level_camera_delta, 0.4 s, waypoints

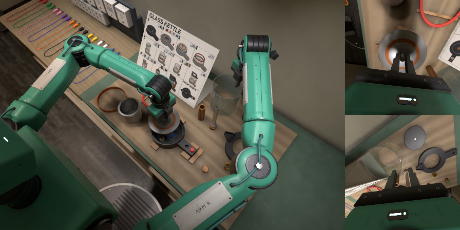R 227 699 527, -1 100 0, 49 0 -87, 33. L -82 806 465, -1 100 0, 69 0 73, 15. Base. Camera 916, -5 86 51, 100 6 0

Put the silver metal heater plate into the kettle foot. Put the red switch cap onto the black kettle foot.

R505531509501500499500 L511523478500500500485 B500500500
